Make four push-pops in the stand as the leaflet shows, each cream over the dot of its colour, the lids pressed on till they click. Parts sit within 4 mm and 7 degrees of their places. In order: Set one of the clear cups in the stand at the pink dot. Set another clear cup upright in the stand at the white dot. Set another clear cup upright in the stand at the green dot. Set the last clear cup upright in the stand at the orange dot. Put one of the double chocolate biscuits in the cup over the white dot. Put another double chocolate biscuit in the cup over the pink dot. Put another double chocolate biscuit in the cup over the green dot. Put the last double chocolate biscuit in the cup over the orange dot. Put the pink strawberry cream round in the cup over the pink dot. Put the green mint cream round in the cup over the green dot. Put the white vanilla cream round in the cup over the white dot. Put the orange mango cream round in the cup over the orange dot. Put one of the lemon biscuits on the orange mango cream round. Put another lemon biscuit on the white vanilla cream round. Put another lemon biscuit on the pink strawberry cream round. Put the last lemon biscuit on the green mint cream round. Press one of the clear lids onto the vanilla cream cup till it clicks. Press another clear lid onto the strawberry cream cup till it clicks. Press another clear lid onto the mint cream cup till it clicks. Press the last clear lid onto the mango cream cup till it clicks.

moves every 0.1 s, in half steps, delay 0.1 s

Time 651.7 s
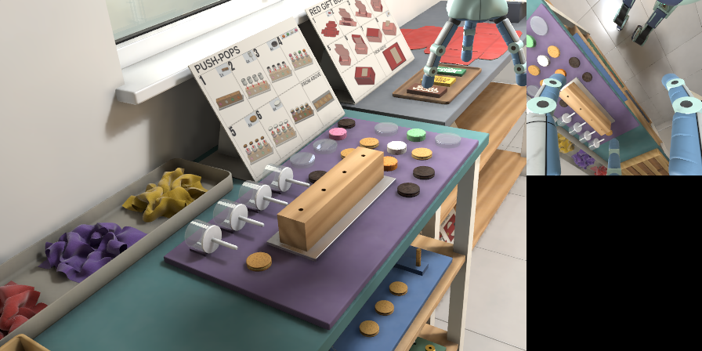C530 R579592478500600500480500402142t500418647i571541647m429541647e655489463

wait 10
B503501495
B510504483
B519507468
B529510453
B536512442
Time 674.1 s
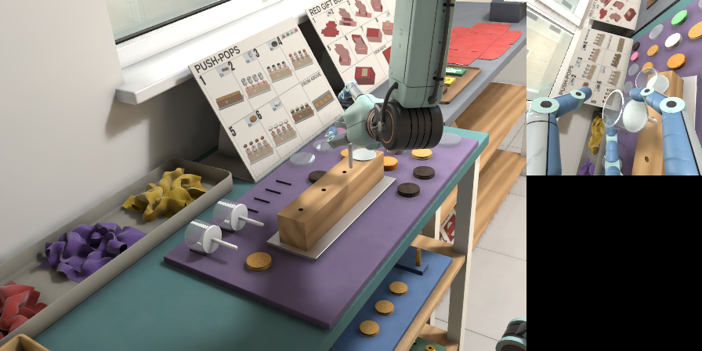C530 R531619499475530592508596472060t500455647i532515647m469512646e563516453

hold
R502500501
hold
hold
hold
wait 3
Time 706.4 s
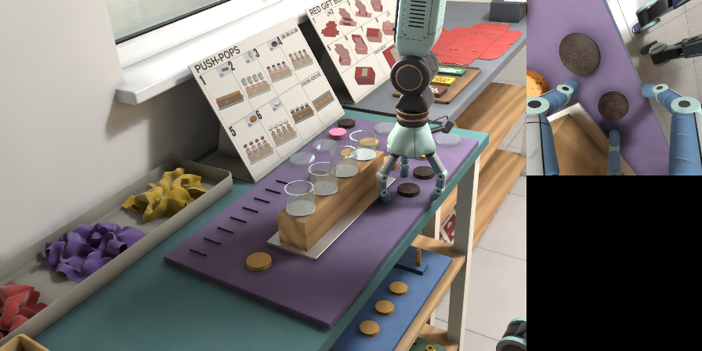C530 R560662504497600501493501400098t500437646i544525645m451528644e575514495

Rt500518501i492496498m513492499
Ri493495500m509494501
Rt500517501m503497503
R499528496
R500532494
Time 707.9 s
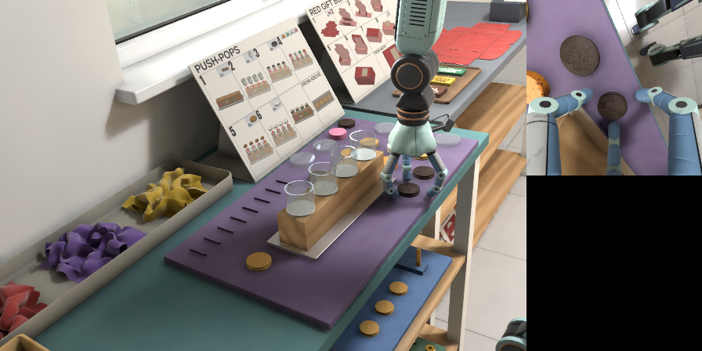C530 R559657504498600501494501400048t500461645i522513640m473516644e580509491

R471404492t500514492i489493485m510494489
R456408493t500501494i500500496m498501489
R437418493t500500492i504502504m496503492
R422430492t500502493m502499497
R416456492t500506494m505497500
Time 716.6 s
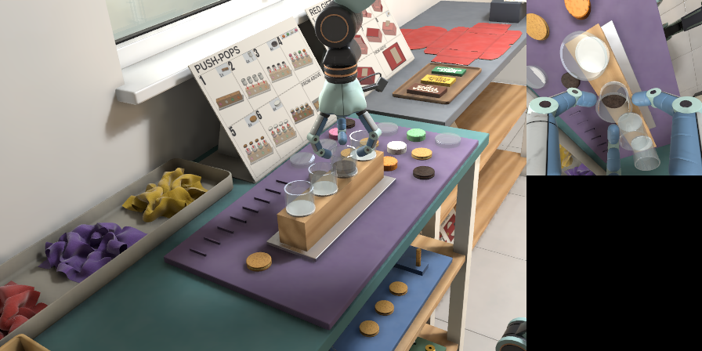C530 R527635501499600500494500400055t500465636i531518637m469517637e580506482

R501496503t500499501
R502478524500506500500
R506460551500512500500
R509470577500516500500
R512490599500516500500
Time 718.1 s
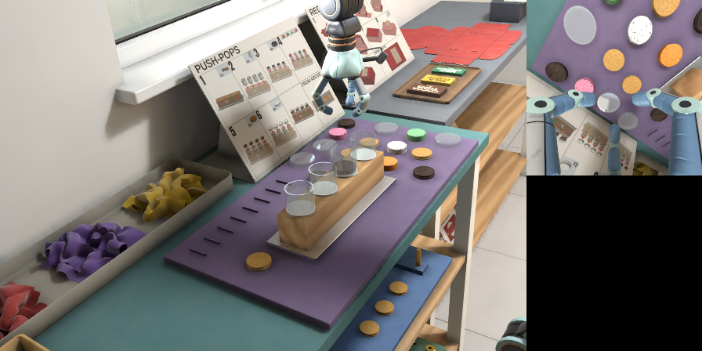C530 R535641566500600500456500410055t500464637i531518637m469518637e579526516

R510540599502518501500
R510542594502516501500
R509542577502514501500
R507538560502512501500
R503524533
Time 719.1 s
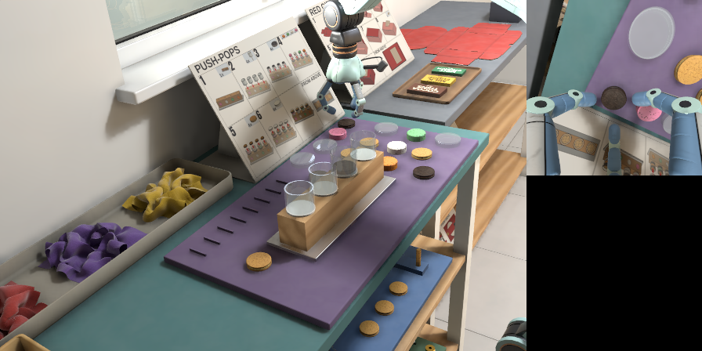C530 R539654593500600500442500418055t500464637i531518637m469518637e580546530

hold
R498522499
R496544501
R496546501
R498536499
R500520500
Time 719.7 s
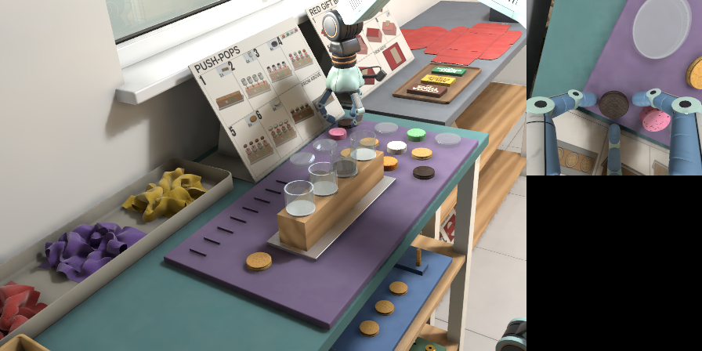C530 R539662593500600500442500418055t500464637i531518637m469518637e578552532

R500506500
hold
hold
R500510500t500512496i489494496m510494496
R500514500
R500514500
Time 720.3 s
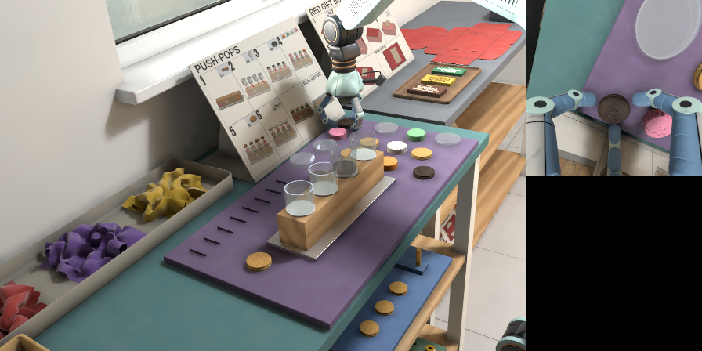C530 R539664593500600500442500418047t500470635i529517635m474516635e578553532

Rt500495502i502501500m502498498
Rt500496502i499499499m506495496
Rt500501500i494496497m510493494
Rt500504499i491495496m513493493
R500502500m511496495
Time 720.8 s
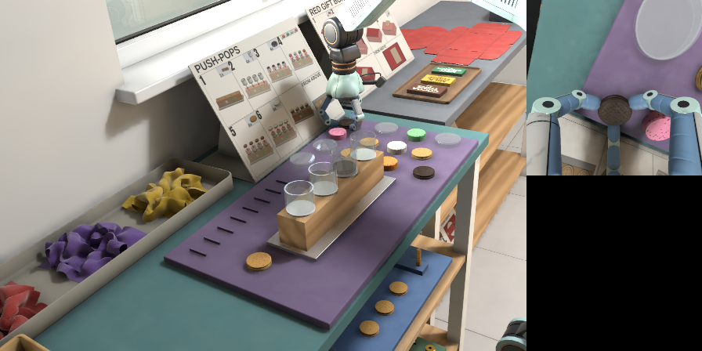C530 R539664593500600501442500419041t500471633i526515633m477512632e578553532

R501482492i491495497m509496496
R501458479
R502442456t500505499
R503438436m509497496
R503442423
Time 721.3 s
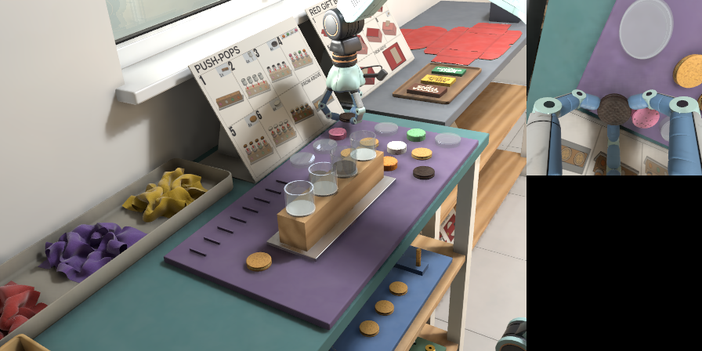C530 R539655586499600501442500418039t500471634i526514633m478511632e579539526

R502448414t500505498m509497497
R501454411i491495496
R499458411
R500462409
R502468410m508496496
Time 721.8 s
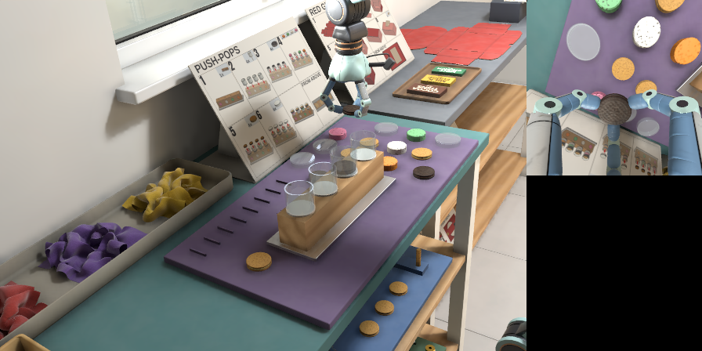C530 R539642562499600501442501418039t500471634i526513633m479512632e581520511

R501468405
R501470405t500506497
R501472405
R501474405
R501478407
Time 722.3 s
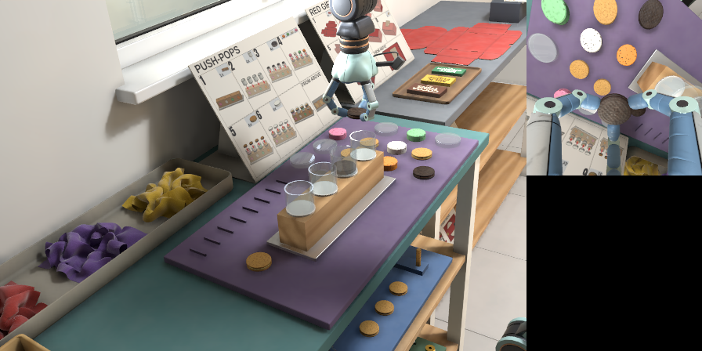C530 R538634539499600501442501418039t500471634i526514633m478511632e584509498

R502482416
R502488429
R501496443
R499500468
R500500489
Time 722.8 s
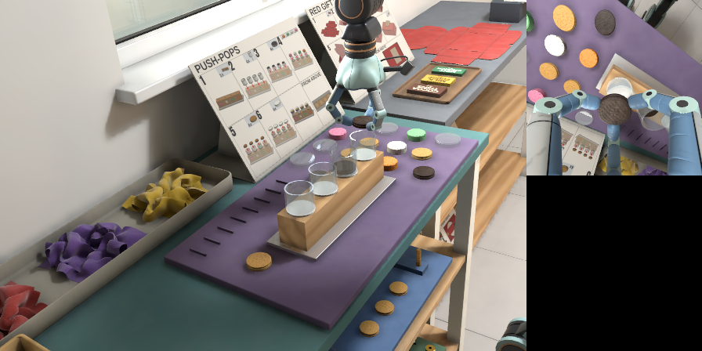C530 R538630516500600501442501418039t500471634i526514633m478511632e588502486

hold
Ri492494496m508497497
hold
hold
hold
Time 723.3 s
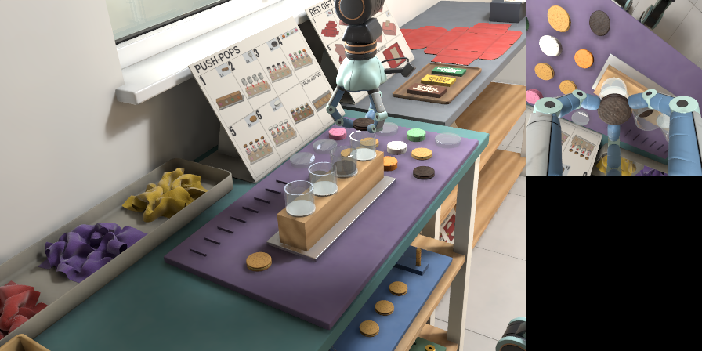C530 R538630516500600500442500418039t500471634i527513633m479512633e588502486

hold
hold
R496508501
R492518504t500506497m507496497
R495522502
R499520502
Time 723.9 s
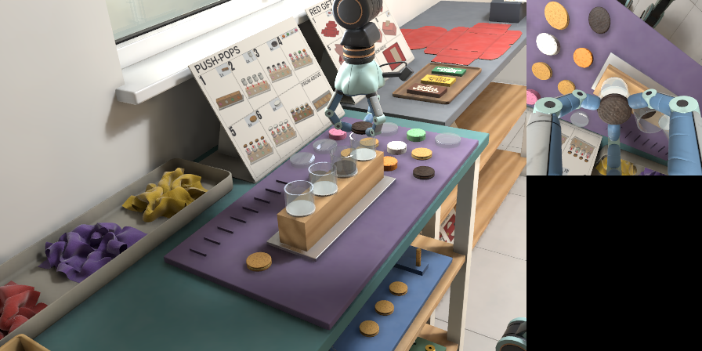C530 R537633516500600500442500418039t500471634i527513633m478512633e586503487

R502512501
R500504500
hold
hold
Rt500505497i493496497m505497498
Rt500502499i498499499m502499499
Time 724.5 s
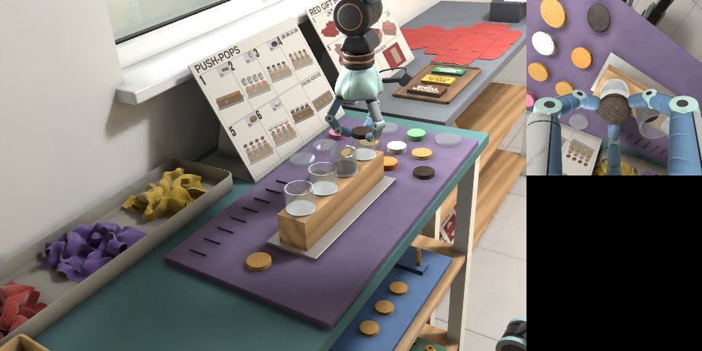C530 R537635516500600500442500418039t500471634i527513633m478512633e584505488

Rt500499500i501500500m499501500
Rt500497500i503501500m497502500
Rt500495502i504502503m496502500
Rt500492504i507505506m491506504
Rt500494504i506506507m493505504
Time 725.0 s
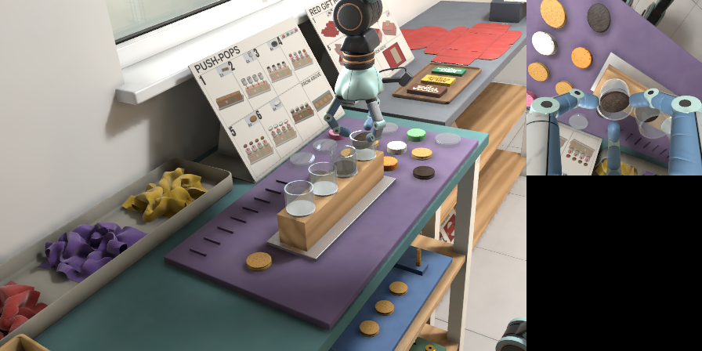C530 R537635516500600500442500418049t500466636i530515635m473515634e584505488

Rt500498501i506506507m495503503
Rt500502499i506507506m499501501
R501506498i507507506
R504504499i507508505
R529488502t500499501i508509505
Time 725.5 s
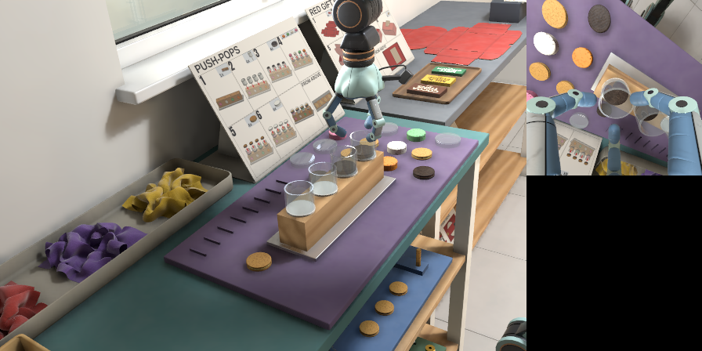C530 R538634517500600500442500418054t500465636i530517639m469518637e585504488

R557472505t500499501i509508504
R583474512i499498497
R598494515i495495495
R598522515
R588548514
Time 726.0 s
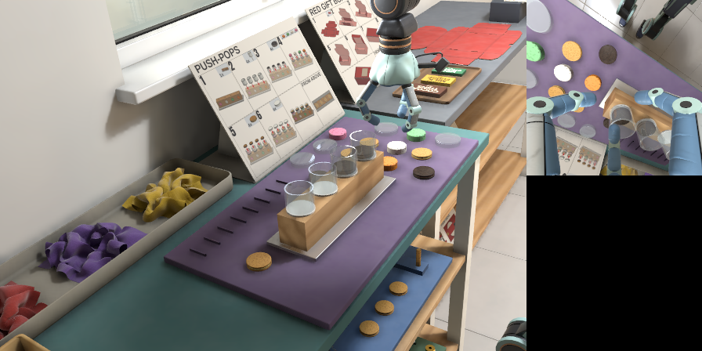C530 R560632519499600500442500418057t500464637i532519638m469518637e597498486

R569572509i499499499
R549586506
R526582505
R512568502
R504538499
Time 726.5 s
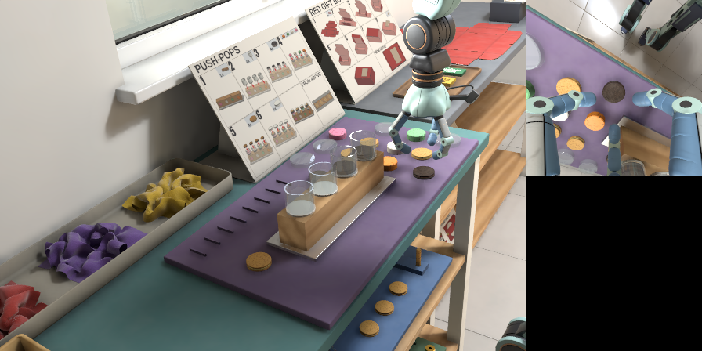C530 R572653521500600500442500418056t500464637i531518637m469518637e589507500

hold
hold
hold
hold
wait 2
R496522499
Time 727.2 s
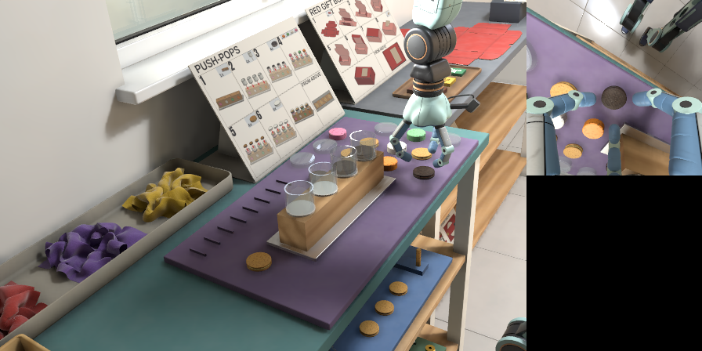C530 R572654521500600500442500418056t500464637i531518637m469518637e588508501

R494544498
R494546500
R498536499
R501520498
hold
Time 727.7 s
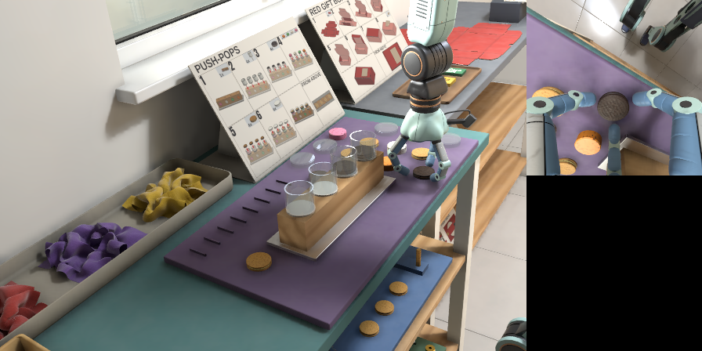C530 R571663520500600500442500418056t500464637i531518637m469518637e582515506

hold
R501510498t500502499i494496496m505497496
R501514498t500511496i489493496m511494496
R501514498t500512497
Ri492495499m508495499
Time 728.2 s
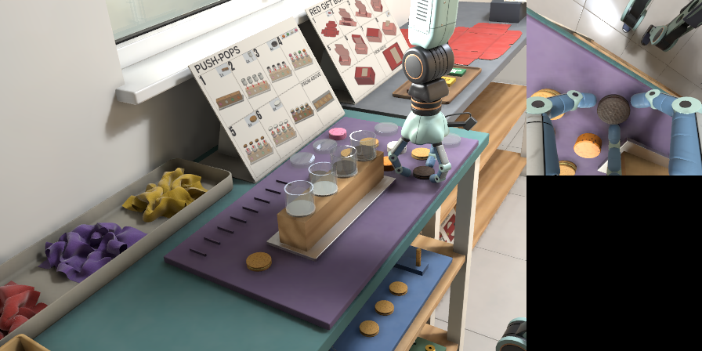C530 R571664521500600501442501418048t500466634i527515634m473516634e582516507

Rt500499503i498498499m503498499
R495508496t500501501i494496496m507496496
Rt500505500i489494494m511494493
R496502499t500507499i488494493m512494493
R495478496t500507500i489495494
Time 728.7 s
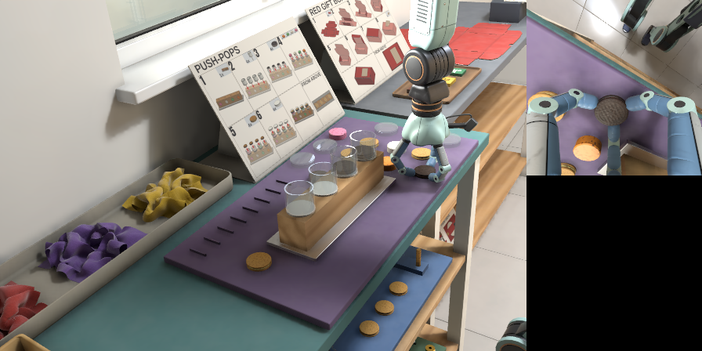C530 R572665521500600501442501418040t500468633i523512632m477512632e582517507

R493450495i490495495m510495495
R493424495t500508498
R490412492
R474408483
R460412474
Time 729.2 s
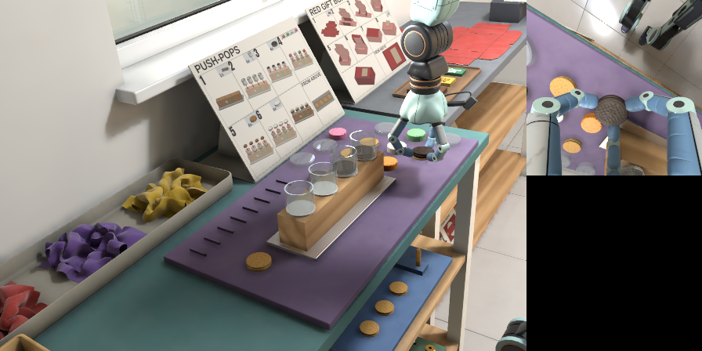C530 R569647519499600501442500418039t500468635i522512632m477512632e593502493

R444426466
R432440457
R422456452
R418468448
R417480446
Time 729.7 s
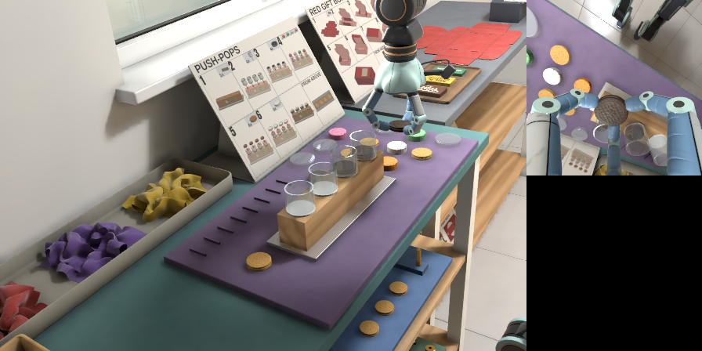C530 R551629508500600501442501418039t500468635i522512632m477512632e595497481

R417490446
R415496447t500508496i491495496m509494496
R413502446
R417506448
R426508451
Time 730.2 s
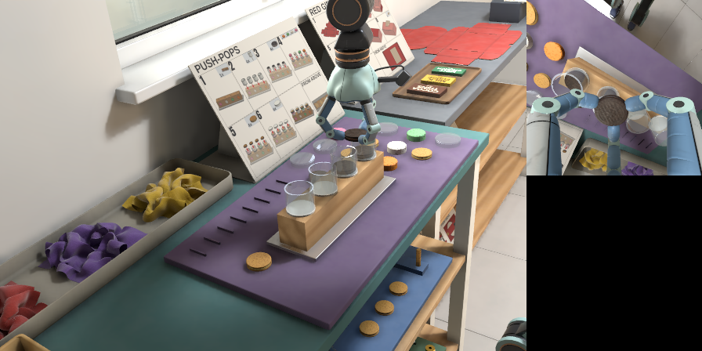C530 R527627493500600501442501418039t500469635i522512632m477512632e583502477

R442514459
R456518468
R476512483
R493504495
R500500500499500502500
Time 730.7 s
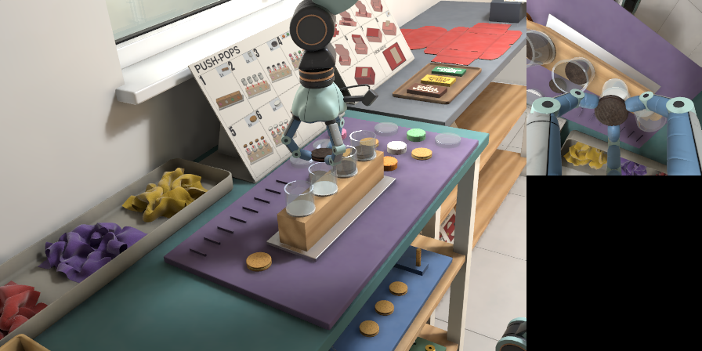C530 R515630485500600501442501418039t500469635i522512632m477512632e576506475

hold
hold
hold
hold
Rt500509496i492495497
hold
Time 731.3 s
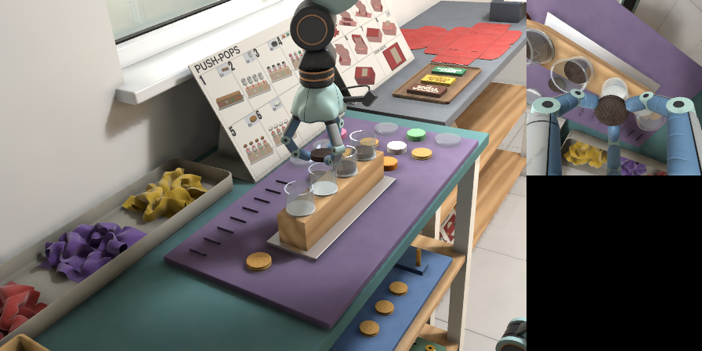C530 R515630485500600500442500418039t500469635i522512632m477513632e576506475

hold
R499508496
R498516493
R498522495
R499522497
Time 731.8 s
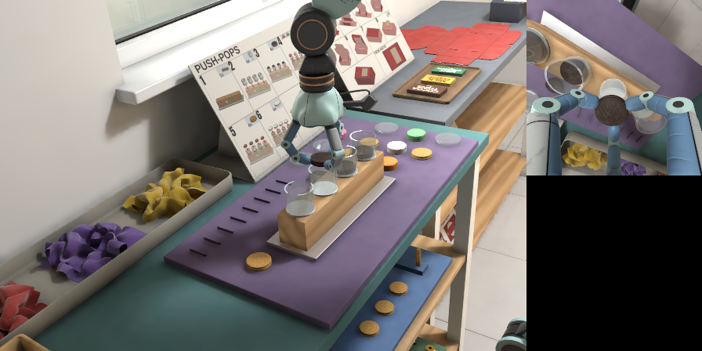C530 R515633484500600500442500418039t500469635i522512633m477513632e574508475

R500514500
R500504500m508493497
hold
hold
Rt500505497i496497498m505496498
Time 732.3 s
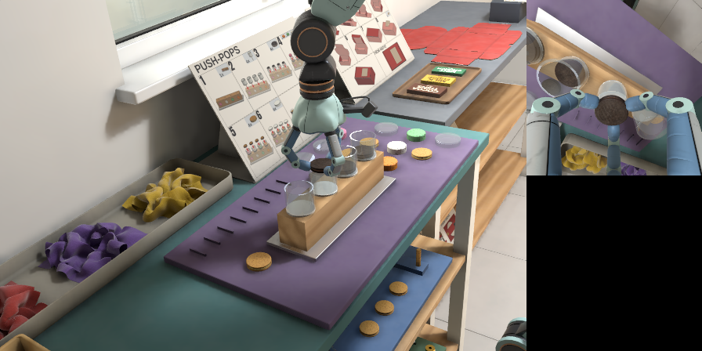C530 R515635484500600500442500418039t500469634i522513633m477513634e573508475

Rt500500501i500499500m501500499
Rt500498503i502501500m499501499
Rt500495506i504502500m497502499
Rt500494507i509505504m492504504
Rt500490507m492505505
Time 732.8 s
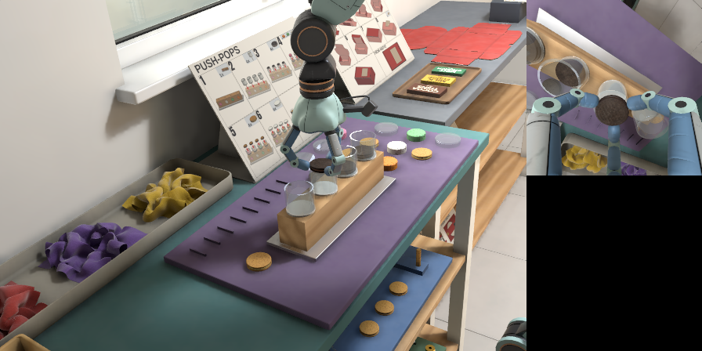C530 R515634484500600501442500418046t500468637i526515634m473515634e574508475

Rt500491503i505503503m495503503
Rt500491502m499501501
Rt500492499
Rt500490501m501500500
R503498503500508500500t500492500
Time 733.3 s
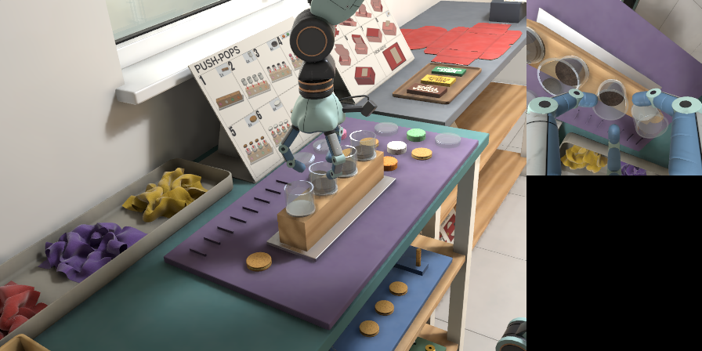C530 R515634484500600501442501418056t500465636i531518637m468518637e573508475

R501480503500524500500t500498500
R501466504500532500500t500505499
R500464511500534500500t500505500
R500466517500536500500t500504500
R499470521498538499500
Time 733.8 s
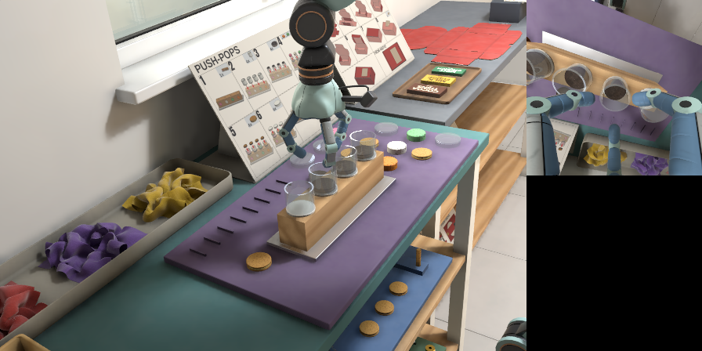C530 R515627487500600501421501438056t500463637i531518637m469518637e578505475

R498474523498538499500
R500476525500536500500
R499476527502536501500
R499480527500534500500
R498484531500536500500
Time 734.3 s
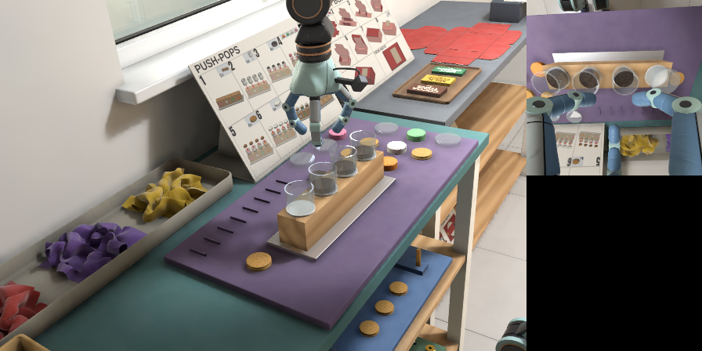C530 R515620494500600500405500469056t500464637i531518637m469518637e581503477

R497488533500536500500
R500492532500536500500
R499496534500536500500
R499500534500534500500
R500502536500536500500
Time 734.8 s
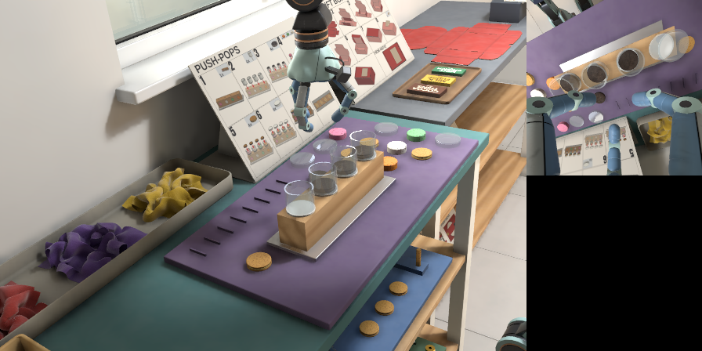C530 R515618503500600500400500503056t500464637i531518637m469518637e581504480

R502504537500536500500
R502508537502536501500
R501512532503536499500
R500516532500536500500
R500518530500536500500
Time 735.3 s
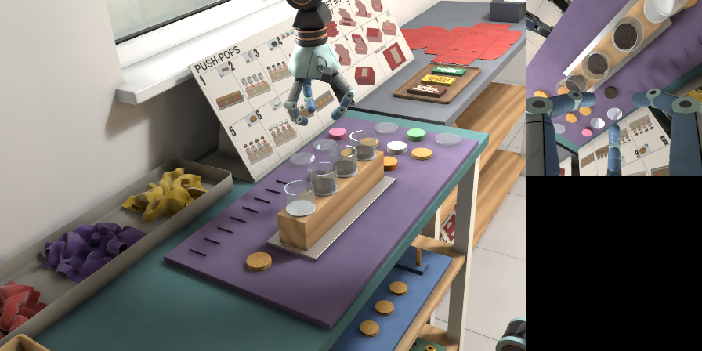C530 R516621512501600500407500538056t500464637i531518637m469518637e579507485

R501520528500536500500
R500524525500536500500
R500526523500536500500
R501528522502536501500
R499530521502536501500
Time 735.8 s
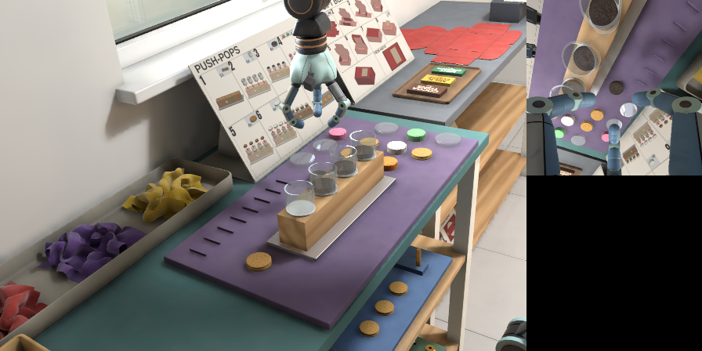C530 R516628519501600500426501567056t500464637i531518637m469518637e576510489

R500532519500536500500
R500534517500536500500
R499532515500534500500
R500534511500536500500
R499534510502536501500
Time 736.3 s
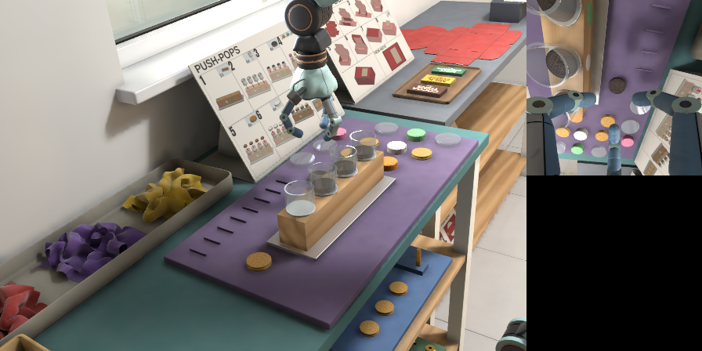C530 R516637524501600499453501588056t500464637i531518637m469518637e572516493

R499534508502536501500
R500534506500536500500
R500536506500534500500
R501536504500536500500
R501536503499536502500
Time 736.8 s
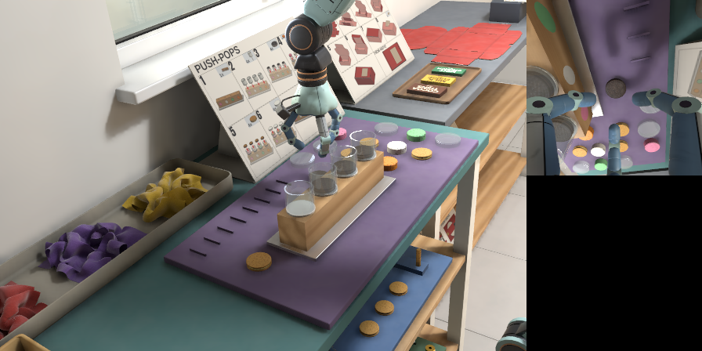C530 R516647525501600499486501599056t500464637i531518637m469518637e568521496

R499536502501536503500
R499536502502536501500
R500528500500528500500
hold
R500502500
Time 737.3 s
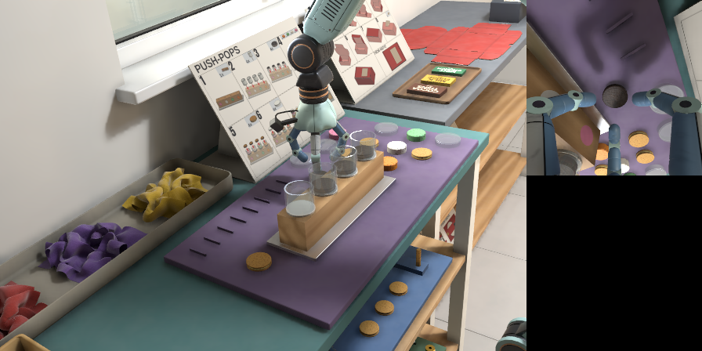C530 R516654526501600499513501599056t500464637i531518637m469518637e565526498

hold
hold
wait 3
R499524502
R497546503
R497550501
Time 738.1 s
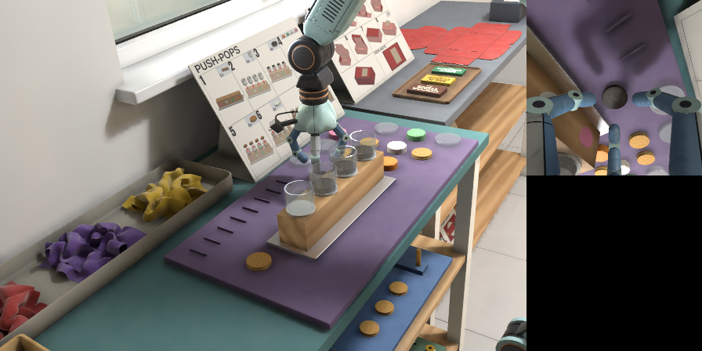C530 R516658526500600499512501599056t500464637i531518637m469518637e563529499

R498536499
R500520500
hold
Rt500500501
hold
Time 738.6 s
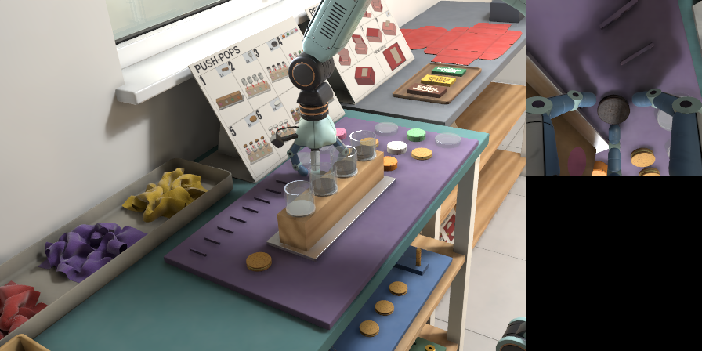C530 R515663526500600499512500599056t500464636i531518636m469518637e561532500

Rt500503499i494497496m506496496
R500514500t500513496i489494496m511493496
R499516502
hold
R501510504t500497503i497498498m503499498
